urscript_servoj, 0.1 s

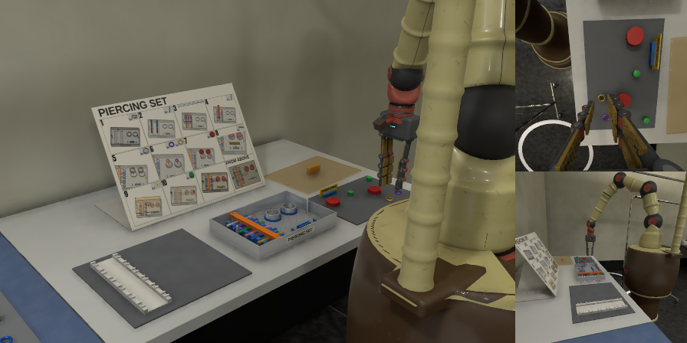R joints 36 17 42 90 1 31 45, 462 -308 57, 1 0 -100, 99 15 1, 28. Torso joints 298. Base. Camera -428 726 605, 77 -52 -37, -56 -83 2
servoj([0.6252, 0.2898, 0.7334, 1.5780, 0.0150, 0.5338, 0.7836])
rq_move(201)
set_torso([0.298])
set_base([0.000, 0.000, 0.0000])

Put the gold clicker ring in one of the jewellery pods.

servoj([0.6250, 0.2962, 0.7380, 1.5753, 0.0068, 0.5229, 0.7906])
set_base([0.000, 0.000, -0.0001])
